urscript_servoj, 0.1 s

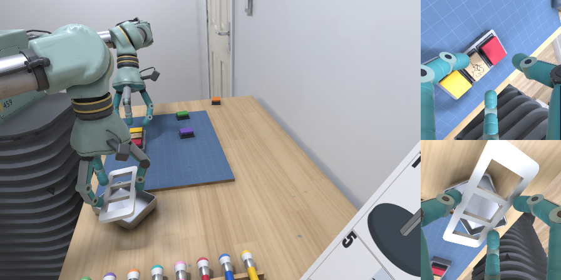R joints 108 58 -99 104 -117 114 -3, 468 -330 89, 0 1 -100, -98 -19 0, 64, tips 0 -46 147, 30 21 146, -30 21 145. L joints 94 30 -84 119 -109 77 -13, 421 -18 83, 6 -49 -87, 13 -86 50, 58, tips 0 37 147, 32 -19 147, -32 -19 147. Torso joints 255. Base. Camera 668 -758 412, -3 88 -47, 100 2 -3
servoj([1.8910, 1.0071, -1.7345, 1.8197, -2.0360, 1.9942, -0.0445]) # right
rq_move(141) # right
set_thumb([0.000, -0.046, 0.147]) # right
set_index([0.030, 0.021, 0.146]) # right
set_middle([-0.030, 0.021, 0.145]) # right
servoj([1.6328, 0.5319, -1.4744, 2.0834, -1.9028, 1.3441, -0.2354]) # left
rq_move(151) # left
set_thumb([0.000, 0.037, 0.147]) # left
set_index([0.032, -0.019, 0.147]) # left
set_middle([-0.032, -0.019, 0.147]) # left
set_torso([0.255])
set_base([0.000, 0.000, 0.0000])

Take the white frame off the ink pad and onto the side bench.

servoj([1.9520, 1.0838, -1.8124, 1.6415, -2.0686, 2.0293, -0.3249]) # right
rq_move(168) # right
set_thumb([0.000, -0.039, 0.146]) # right
set_index([0.029, 0.017, 0.145]) # right
set_middle([-0.029, 0.017, 0.145]) # right
servoj([1.6816, 0.4478, -1.5151, 2.0468, -1.9403, 1.4104, -0.1675]) # left
set_base([0.000, 0.000, -0.0006])
